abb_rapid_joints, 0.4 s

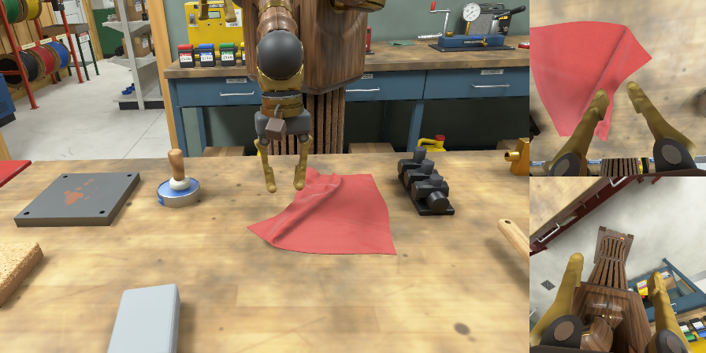R joints 131 10 76 100 128 80 -99, 364 20 297, 0 0 -100, 0 -100 0, 100. L joints 107 -3 -45 69 53 -52 5, 562 446 66, 7 10 -99, 80 -60 0, 30. Torso joints 474. Camera 967 849 382, -59 -66 -47, -73 68 -4
T_ROB_R: MoveAbsJ [130.8,10.2,75.7,99.7,128.2,79.5,-99.2], vmax, fine, tool0;
T_ROB_R: g_MoveTo 100.0;
T_ROB_L: MoveAbsJ [107.4,-3.1,-45.4,69.3,53.5,-51.9,4.6], vmax, fine, tool0;
T_ROB_L: g_MoveTo 30.4;
Set_torso [474.0];

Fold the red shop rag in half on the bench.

T_ROB_L: MoveAbsJ [99.3,1.3,-48.0,47.9,50.0,-57.4,15.5], vmax, fine, tool0;
